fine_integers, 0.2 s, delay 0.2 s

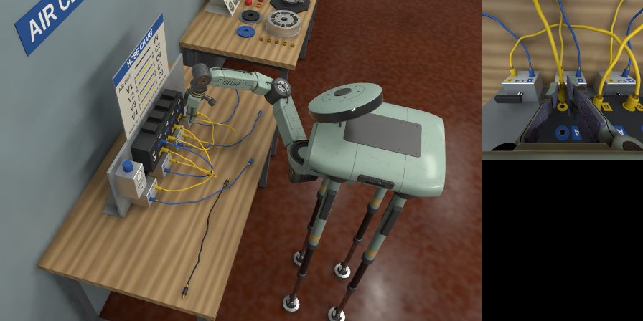R 749 -113 183, 21 0 -98, -1 100 0, 15. Base. Camera 216 1169 1528, 15 -63 -76, -96 -28 4
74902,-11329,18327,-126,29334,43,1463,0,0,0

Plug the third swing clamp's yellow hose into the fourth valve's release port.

76327,-11236,18326,-116,29306,31,0,-3,1,0
